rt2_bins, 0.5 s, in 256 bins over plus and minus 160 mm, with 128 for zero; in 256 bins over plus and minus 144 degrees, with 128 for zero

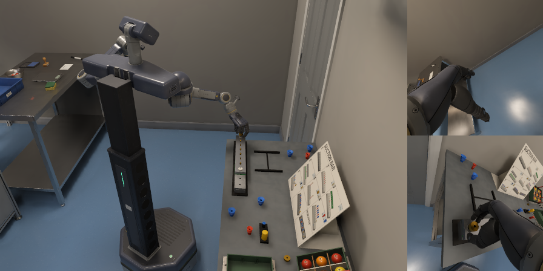R 464 -341 937, 1 1 -100, -5 -100 -2, 33, tips 15 23 124, 24 70 125, 6 70 125, -10 41 64, -22 40 58. L 425 451 1184, 0 -1 -100, -82 -57 0, 96, tips 15 12 123, 21 -106 124, 4 -106 125, -13 -107 122, -28 -104 102. Base. Camera -975 -1102 2023, 67 48 -56, 57 -82 -2

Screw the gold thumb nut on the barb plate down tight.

0 127 128 127 128 128 161 168 128 128 128 128 128 128 128 128 128 128 127 129 128 128 129 128 128 128 128 128 128 0 128 128 128 128 128 128 128 128 128 128 128 128 128 128 128 128 128 128
